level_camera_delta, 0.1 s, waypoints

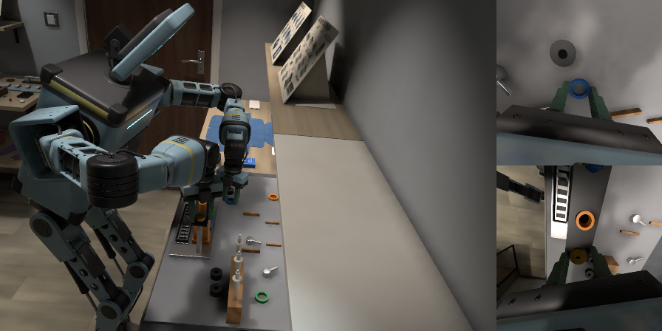R -82 676 941, 0 100 0, 93 0 36, 40. L 1 808 1248, 0 100 -1, 89 0 -45, 37. Base. Camera 831, 4 47 88, 100 -8 0

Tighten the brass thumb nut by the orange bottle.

R500499501500418500500 L500499500500499500490 B500500500
